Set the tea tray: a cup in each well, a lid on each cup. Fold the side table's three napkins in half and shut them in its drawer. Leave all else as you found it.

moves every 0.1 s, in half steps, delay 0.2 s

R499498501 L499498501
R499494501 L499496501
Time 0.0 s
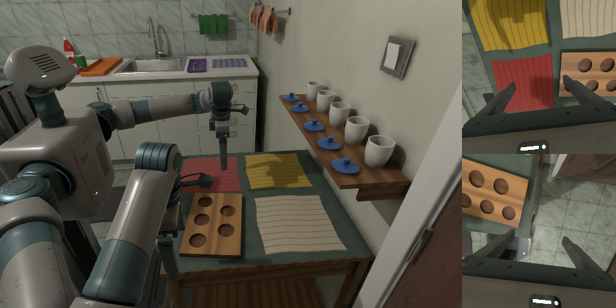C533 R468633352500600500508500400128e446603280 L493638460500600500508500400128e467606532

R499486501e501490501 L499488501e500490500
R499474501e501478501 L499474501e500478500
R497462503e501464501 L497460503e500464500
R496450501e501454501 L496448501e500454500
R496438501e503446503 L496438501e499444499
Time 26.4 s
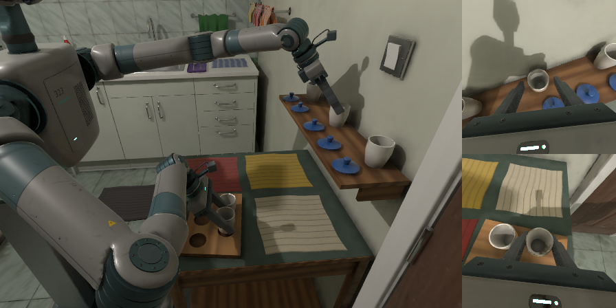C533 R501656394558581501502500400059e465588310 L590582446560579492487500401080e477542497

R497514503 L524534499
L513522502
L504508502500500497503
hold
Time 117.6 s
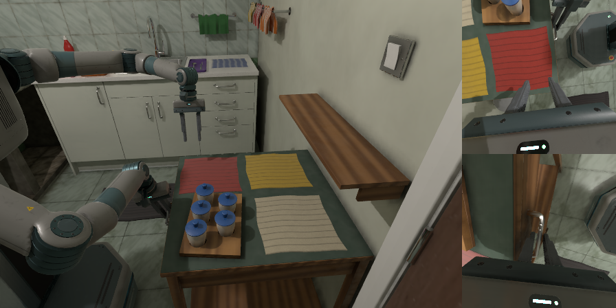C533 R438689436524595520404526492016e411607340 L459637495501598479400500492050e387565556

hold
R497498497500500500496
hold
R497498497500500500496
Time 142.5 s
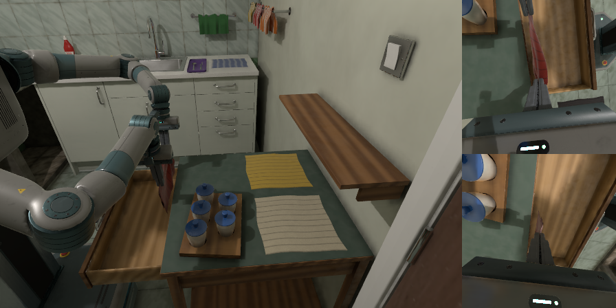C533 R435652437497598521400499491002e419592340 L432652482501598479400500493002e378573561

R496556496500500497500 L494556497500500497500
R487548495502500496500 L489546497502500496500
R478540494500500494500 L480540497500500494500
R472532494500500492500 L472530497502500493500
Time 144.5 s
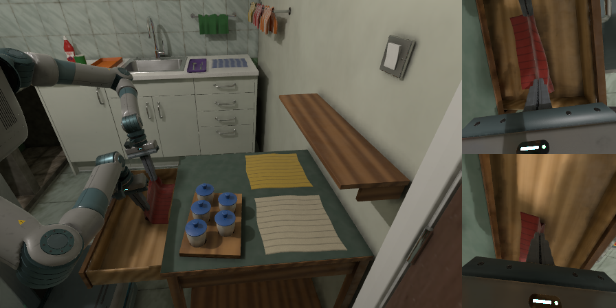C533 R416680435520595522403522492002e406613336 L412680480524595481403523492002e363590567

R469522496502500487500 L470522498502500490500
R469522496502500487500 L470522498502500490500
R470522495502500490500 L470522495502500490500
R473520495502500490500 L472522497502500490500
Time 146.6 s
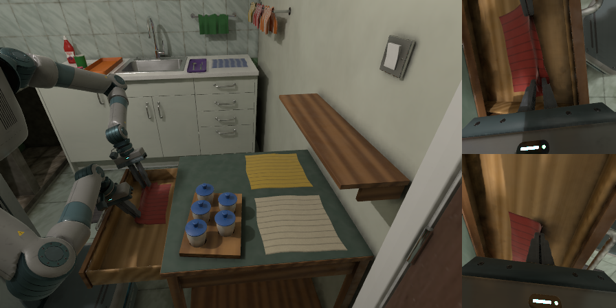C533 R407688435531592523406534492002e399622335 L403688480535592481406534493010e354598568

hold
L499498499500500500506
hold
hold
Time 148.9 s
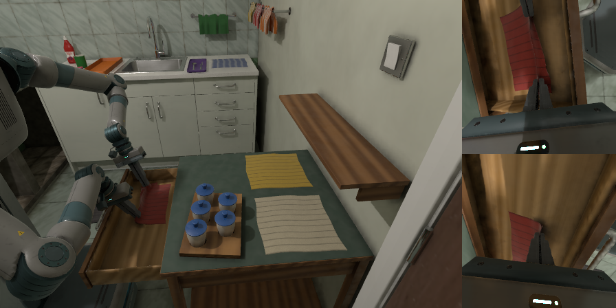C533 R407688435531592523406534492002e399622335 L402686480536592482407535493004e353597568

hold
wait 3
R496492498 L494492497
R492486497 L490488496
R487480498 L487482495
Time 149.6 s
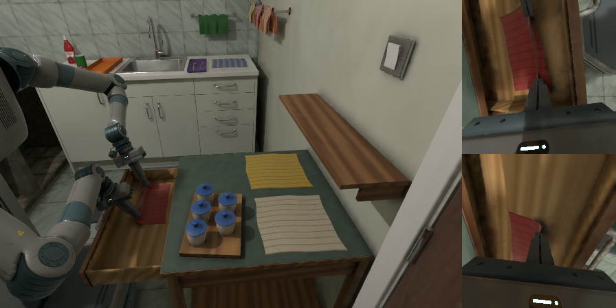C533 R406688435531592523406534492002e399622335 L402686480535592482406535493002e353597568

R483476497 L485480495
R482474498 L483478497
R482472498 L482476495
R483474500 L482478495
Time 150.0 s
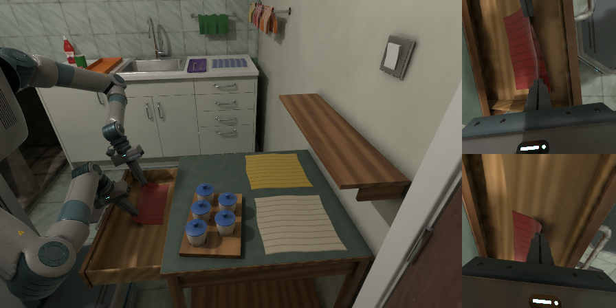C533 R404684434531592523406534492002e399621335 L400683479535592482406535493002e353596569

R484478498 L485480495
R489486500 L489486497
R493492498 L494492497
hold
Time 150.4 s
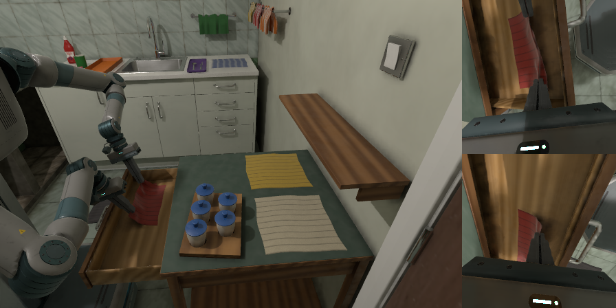C533 R402680434531592523406534492002e400621336 L398680479535592482406535493002e352596570

hold
hold
R501490499 L501488499
R504480499 L506478497
R510464499 L511462497
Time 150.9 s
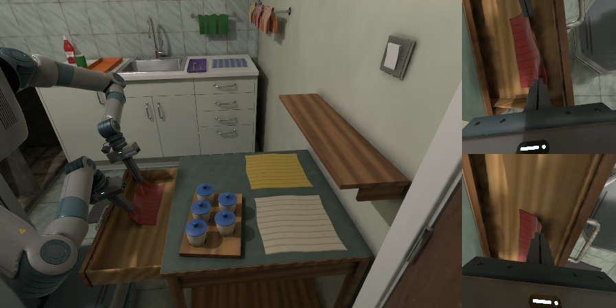C533 R402680434531592523406534492002e400621336 L398680479535592482406535493002e352596570

R514454497 L516454499
R518446496 L518446499
R520444498 L520444498
R523446498 L527446496e525468501
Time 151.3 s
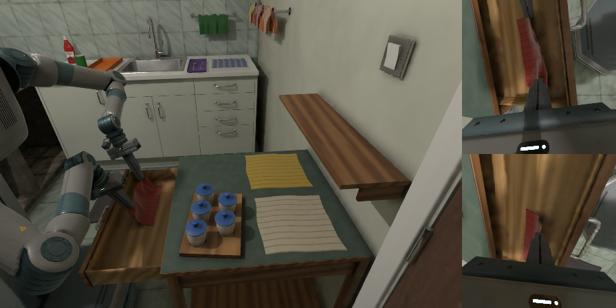C533 R404673434531592523406534492002e403618337 L400673479535592482406535493002e354592570

R530448496 L533450497
R537456495 L538456497
R544462497 L544462497
R550472497 L550470497
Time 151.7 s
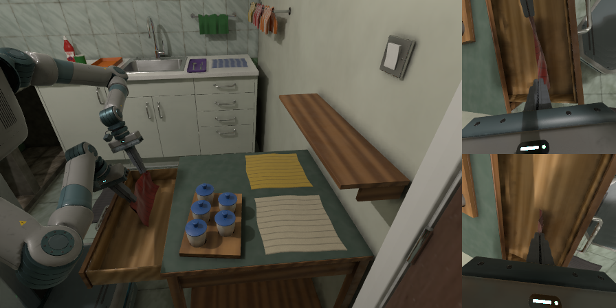C533 R409665434531592523406534492002e406612336 L405665479535592482406535493002e357587570

R554480498 L554478498
R555486497 L555486500
R557488498 L557488501
R557490498 L557492501
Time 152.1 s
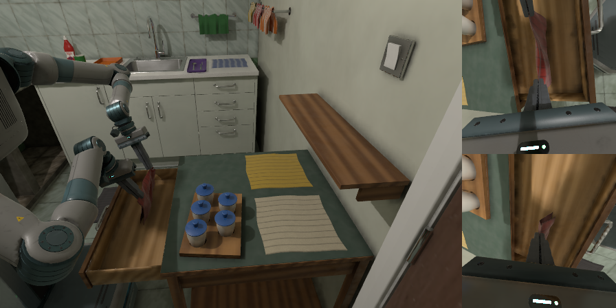C533 R417661434531592523406534492002e409608335 L414661479535592482406534493002e362585569

R557492501 L555492500
R557492501 L557492498
R557490501 L555492497
R550490500 L548492498
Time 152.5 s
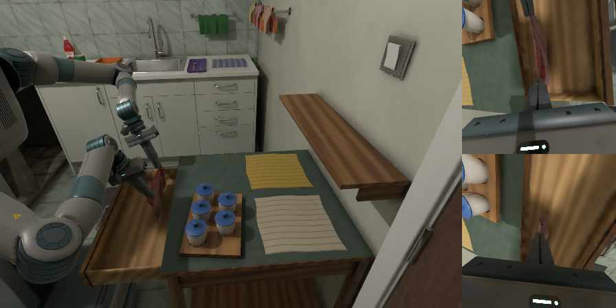C533 R427660434531592523406534492002e411604334 L424660479535592482406534493002e366584567

R537494498 L538494499
R521496499 L523496498
hold
hold
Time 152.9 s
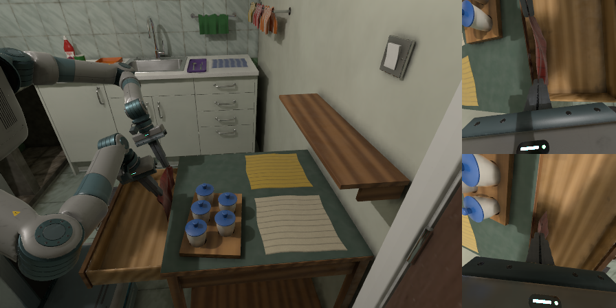C533 R434659434531592523406534492002e412602334 L431659479535592482406534493002e369583565

hold
hold
R499498499
hold
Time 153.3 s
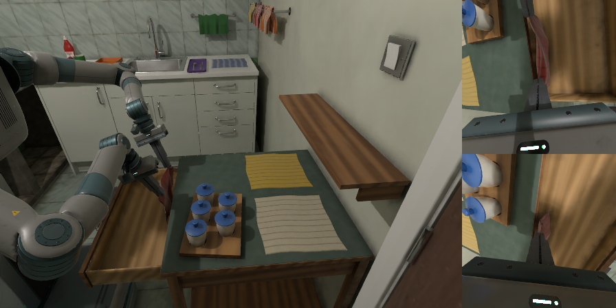C533 R435659434531592523406534492002e412602334 L431659479535592482406535493002e369583565

hold
hold
hold
hold
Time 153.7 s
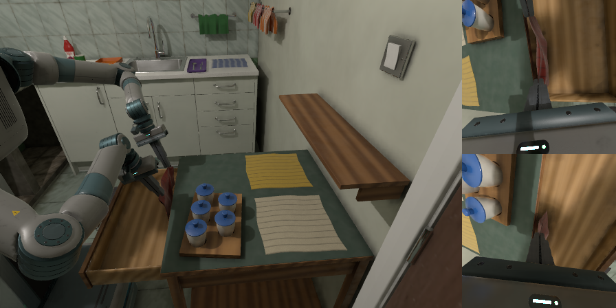C533 R435659434531592523406534492002e412602334 L431659479535592482406535493002e369583565

hold
hold
hold
hold
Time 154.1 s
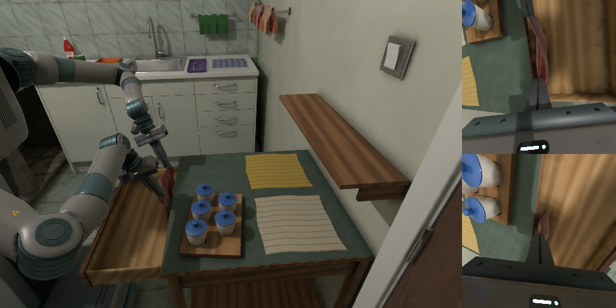C533 R435659434531592523406534492002e412602334 L431659479535592482406535493002e369583565

hold
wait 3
R496506498 L494506500
R490516498 L489516500e500502500
R484524498 L484526501
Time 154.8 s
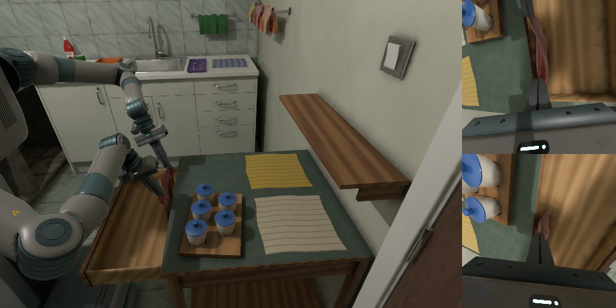C533 R435659434531592523406534492002e412602334 L431659479535592482406535493002e369583565

R480528497 L482528501
R475526497 L475526499
R468524495 L469524499
R463518496e492512500 L466520496
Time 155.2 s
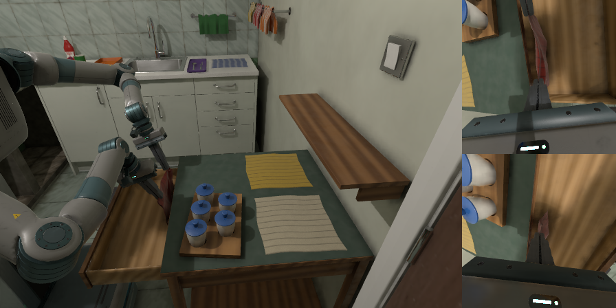C533 R432664434531592523406534492002e411605334 L429664479535592482406534493002e368585566

R462518495 L463518496
R463516496 L463516496
R465516495 L463514496
R466516496 L465516498
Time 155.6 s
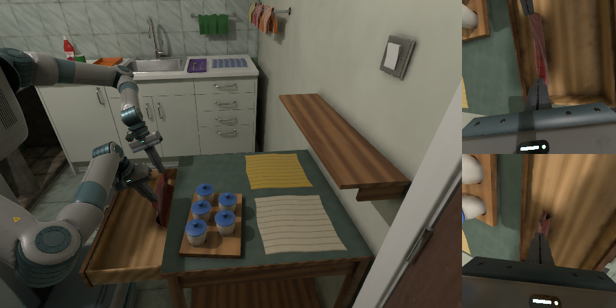C533 R426667434532592523406534492002e409608333 L423668479535592482407535493002e365587566

R465516495 L466516496
R463518496 L465518495
R463518496 L465518495
R466520496 L465518495
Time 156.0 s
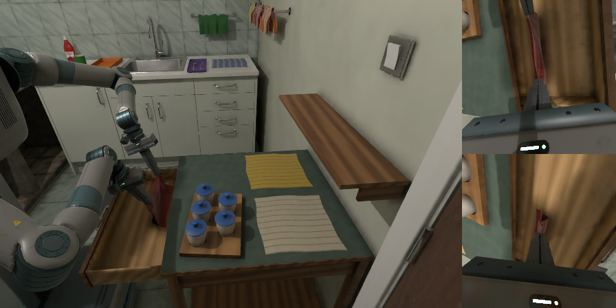C533 R421670433531592523406534492002e407611333 L417671479535592482406535493002e362589567

R466522496 L465520495
R469524496 L466520494
R469524496 L466522494
R468524495 L468522495
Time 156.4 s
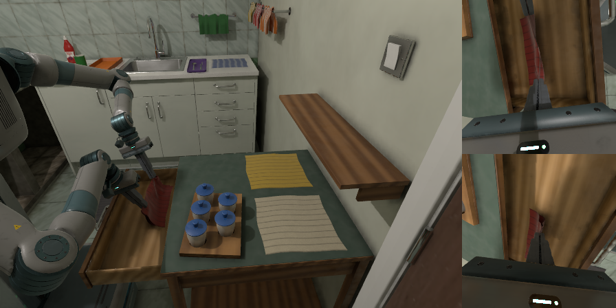C533 R415674433531592523406534492002e404614333 L412674478535592482406535493002e360592567

R466524496 L468522498
R466524496 L469522496
R468526498 L469522496
R468526498 L468524495
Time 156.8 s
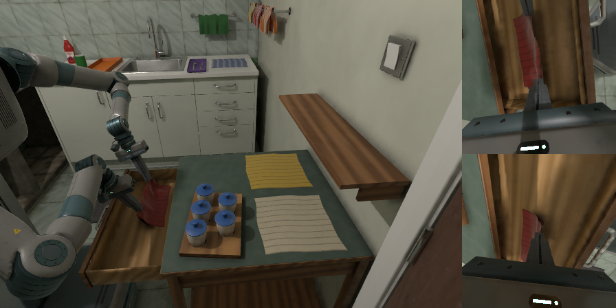C533 R410678433531592523406534492002e401618333 L407678478535592482406535493002e357595567

R469524496 L468524495
R469522496 L470522495
R473518495 L475518497
R483512497 L483512497
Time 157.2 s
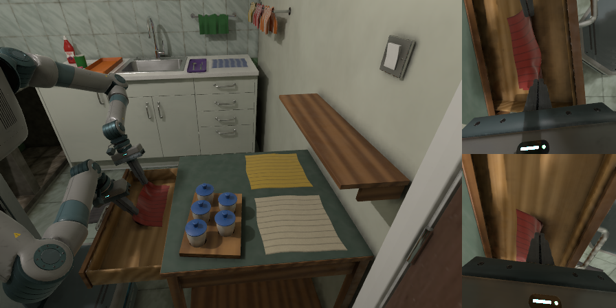C533 R405683432531592523406534492002e398621333 L402682477535592482406535493002e354598567

R490506498
hold
L499498499
R499498499
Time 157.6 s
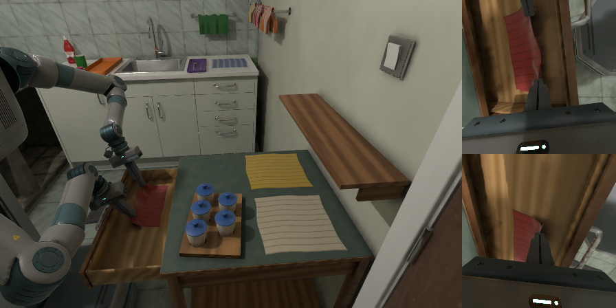C533 R403685432531592523406534492002e397623333 L400684477535592482406535493002e353599567

hold
hold
R499498499500500500516 L499498499500500500516
hold
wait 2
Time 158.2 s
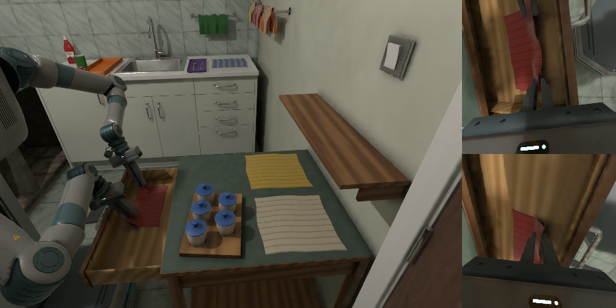C533 R403685432531592523406534492018e397623333 L400684477535592482406535493018e353599567

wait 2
R496490498 L496490498
R494480497 L493482498
R490470498 L490470498
R490464498499500501506 L490462498501500501506
R497454500500500506500 L494450497500500506500
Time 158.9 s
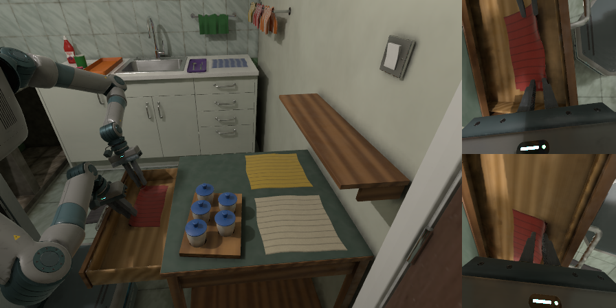C533 R402683432531592523406534492018e398622333 L399683477535592482406535493018e353598568

R506442500498500510512 L503440497500500511508e528460506
R511432500498500516500 L509432497498500516500e538448505
R513424502498500518506 L516426499498500518506e541444502
R514426500498500518500 L514428500498500518500
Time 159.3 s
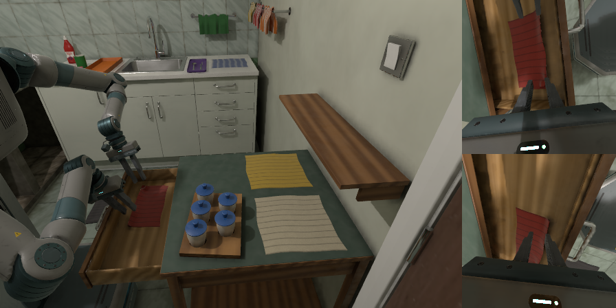C533 R402675432528593523405531492032e401618335 L399674477532593482405531493032e356592569

R513432499500500517500 L513432499500502517500
R510446499500500514500e528458501 L508446500500502514500
R506458497 L507462499500500511500
R503476497500500506500 L504478499
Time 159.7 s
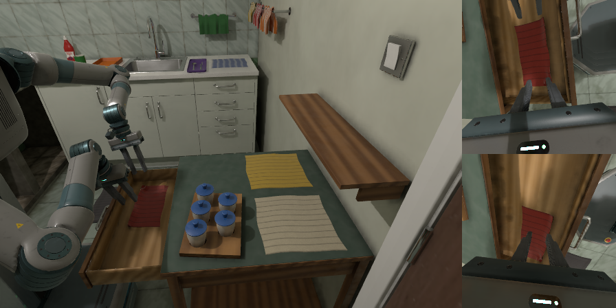C533 R405663432518596522403521492038e407611335 L401663477522596481403521493038e361584570

R500488497500500503505 L501488499500500503506
hold
R499498499500500500497
R499498499 L499498499500500500497
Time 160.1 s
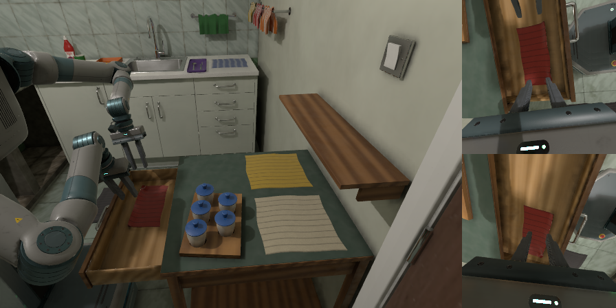C533 R405660432515596522402517492043e409608335 L402659477519596481402517493044e362582570

hold
hold
hold
hold
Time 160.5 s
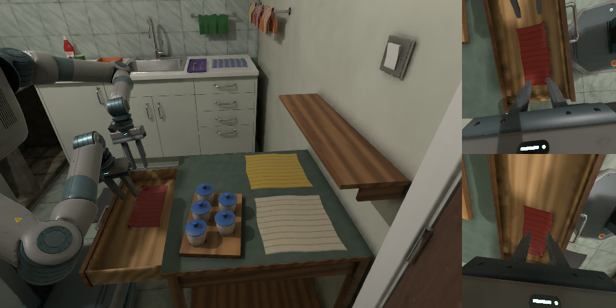C533 R406659432515596522402517492040e409608335 L402659477518596480402517493041e362582570

R506492503504500502504 L508494503499500501500
R514484509508500503500 L520486509496500501503
R531472518517500506500 L538474519490498504500
R543460528524502508503 L553464527486498505503
R559448535531502509500 L570454536481496507500
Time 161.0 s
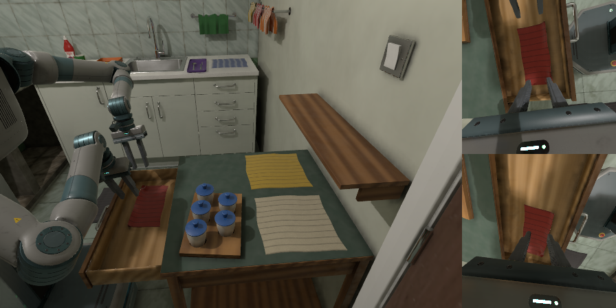C533 R407658433514596524402516492044e409608334 L404658478518596479402516492044e362580571

R570440541537502512500 L583448540477498508500
R584438542539502512500 L592446542476496507500
R595442539539504512503 L601446542476496507503
R605452535535504511500 L604454539479496507500
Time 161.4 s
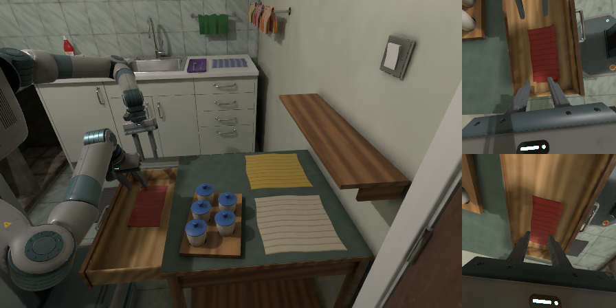C533 R417650440508591540401511495047e409605329 L416651484514594469401511489047e358574574

R612462531534504509500 L607462536480496505500
R617472527530506508500 L608470532483496505500
R618482523525506506500 L607476528483496505500e550502471
R609488518521506505500 L600480526484496504500
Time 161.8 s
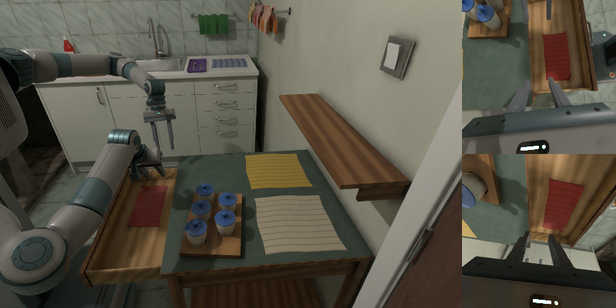C533 R435643446503582558400505499050e409604327 L434644491511590457401505486050e362572573

R597492515518504505500 L589482520487498501500
R575492512514504503500 L569486517490498501500
R554494507510504502500 L549490511
R528494503506502500500 L527494505
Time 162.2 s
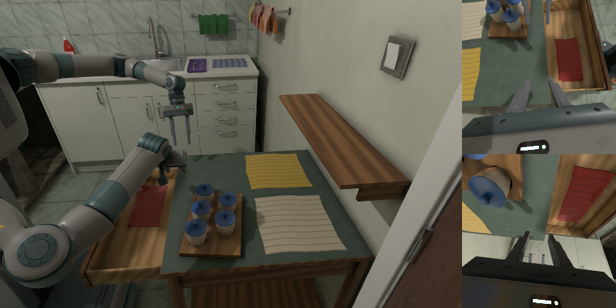C533 R453641449501574567400500502050e411604331 L450641496509586450401501485050e370573568

R511496500
L501496499
hold
R499500499
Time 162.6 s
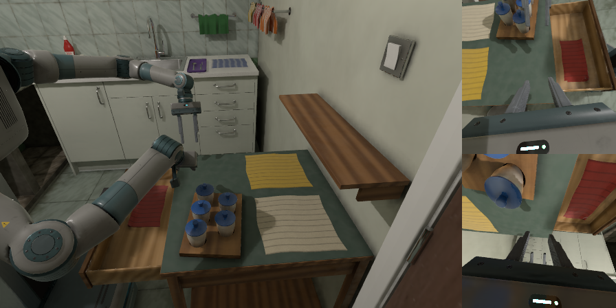C533 R458640450502572569400500503050e411603333 L455640497508585448401500484050e372573566

hold
B502500500
B508500500
B517500500
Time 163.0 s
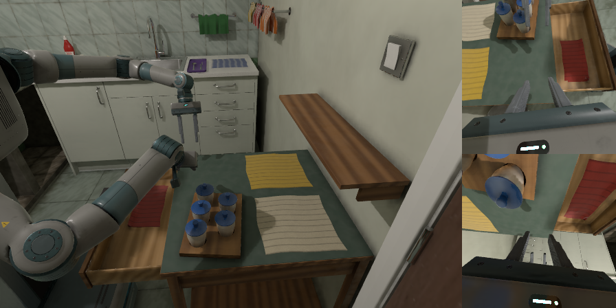C533 R458640450502572569400500503050e411604333 L455640497509585448401501484050e372573566

B526500500
B535500499
B542500499
B547500500
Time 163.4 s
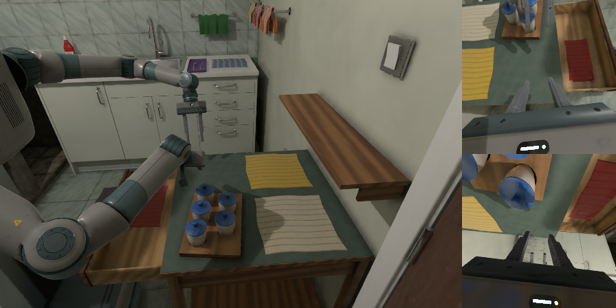C533 R469640451502572569400500503050e421604334 L466640498509585448401501484050e383574567

B550500500
B552500499
B553500499
B552500500
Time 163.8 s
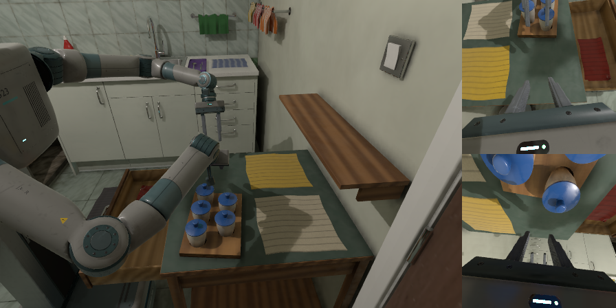C533 R490640452502572569400500503050e442604335 L487640499509585448401500484050e403574568

B549500500
B545500499
R496496498501500499500 B539500499
B532500500
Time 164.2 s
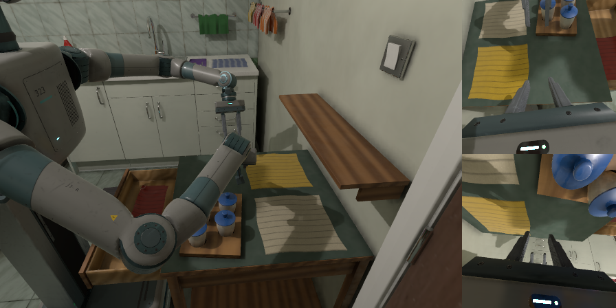C533 R511641453502572569400500503050e463604336 L508641500508585448401500484050e424573570

B523500500
B514500500
hold
hold
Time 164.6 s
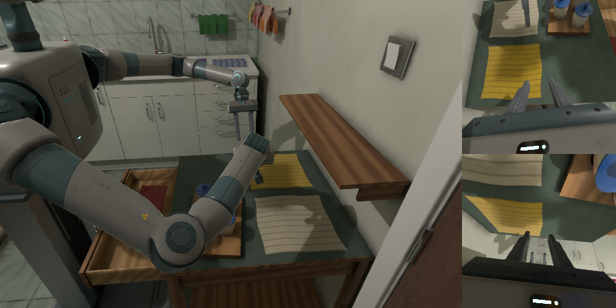C533 R522641454502572570400500503050e473604336 L519641501508585448401500485050e435573571

R497496497
hold
hold
R508508500 L507508499
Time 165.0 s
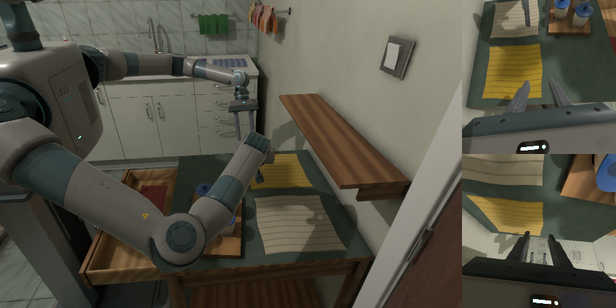C533 R521640454502572570400500503050e473604336 L518640501509585448401501484050e435573571

R517516500 L514516500
R530530502 L528528503
R545540504 L544540505
R554548507 L554550507
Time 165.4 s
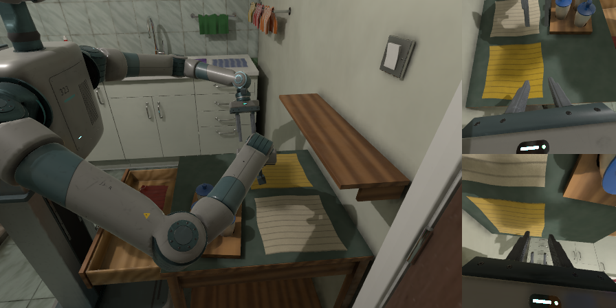C533 R524643454502572570400500503050e473604338 L521643501508585448401500485050e437575569

R556552507 L558556506500498500500
R558554506 L558556508
R555552506 L558556508
R555546506 L558550508
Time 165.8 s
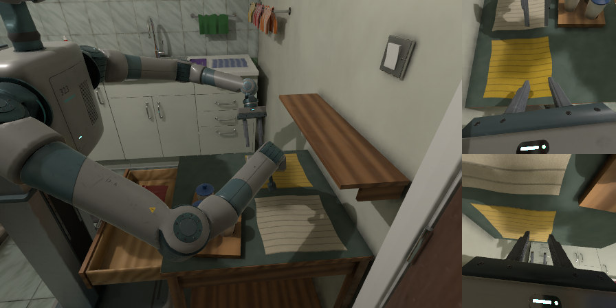C533 R533652456502572570400500503050e474606345 L530652503508585448401499484050e444580562

R552540505 L555544506
R548532504 L551534504
R544526502 L548526501
R541520502 L542520501
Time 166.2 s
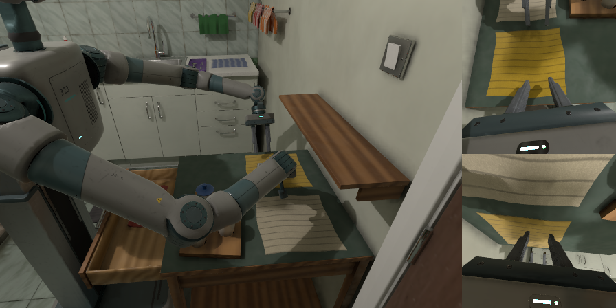C533 R543659457502572570400500503050e476606355 L540660504508585447401499484050e452585552

R538518502 L540516501
R535514502 L537512504
R531512501 L532510502
R520506500 L520506500
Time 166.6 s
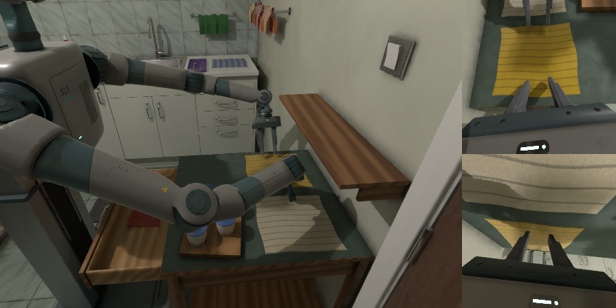C533 R550663458502572570400500503050e478604363 L547664505508585448401500484050e458586543

hold
R501498499
hold
L497496497
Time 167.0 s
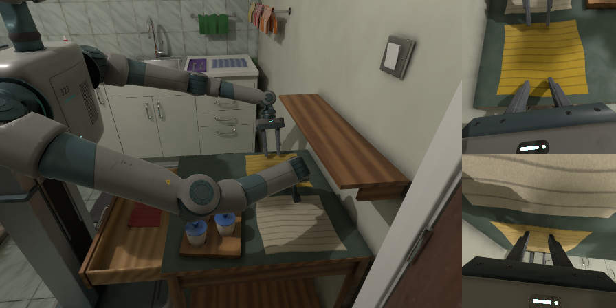C533 R553664458502572570400500503050e478602367 L550665505508585448401500484050e461586539

hold
L499498496
R497500500 L499500496
R496502501 L497502494
R497502503 L497504494
